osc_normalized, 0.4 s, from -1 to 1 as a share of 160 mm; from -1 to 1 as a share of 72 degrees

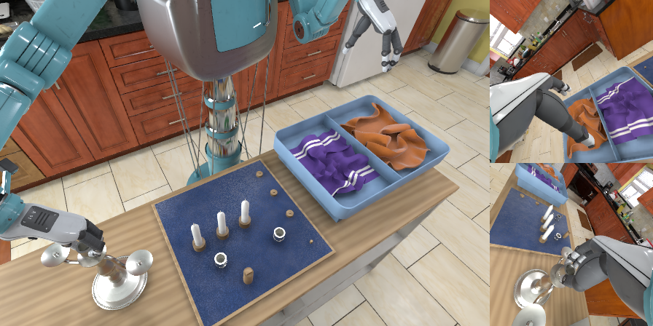R 335 -622 210, 0 0 -100, 76 65 0, 20, tips 16 30 124, 24 65 125, 6 65 125. L 448 126 372, 0 0 -100, -100 0 0, 96, tips 15 12 123, 21 -106 124, 4 -106 125. Base. Camera 702 -559 713, -46 46 -75, 69 72 2

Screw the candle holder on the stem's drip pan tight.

[0.002, 0.006, -0.004, -0.005, 0.002, -0.396, 0.89, -0.005, -0.012, 0.001, 0.004, 0.007, 0.006, 0.004, 0.007, 0.000, 0.000, 0.000, 0.000, 0.000, 0.000, 0.000, -1.00, 0.000, 0.000, 0.000, 0.000, 0.000, 0.000, 0.000, 0.000, 0.000, 0.000, 0.000, 0.000]
